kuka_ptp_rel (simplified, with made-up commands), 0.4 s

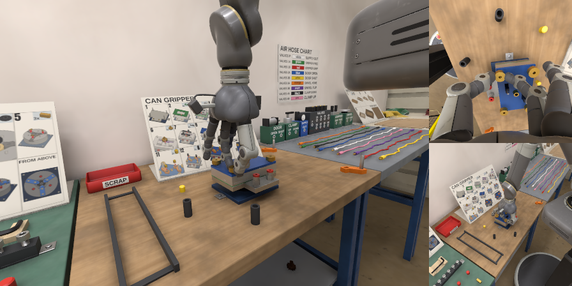R joints -56 31 -16 136 29 13 -5, 355 241 95, 8 2 -100, 97 21 8, 16, tips 0 -22 175, 30 95 176, 0 18 178, -30 97 175. Torso joints 900. Base. Camera -57 367 241, 96 -19 -22, -21 -98 -6

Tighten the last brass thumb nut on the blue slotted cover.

PTP_REL {A1 -2.55, A2 0.44, A3 -2.26, A4 -0.18, A5 1.33, A6 0.64, A7 3.86}
GRIP(1.5)
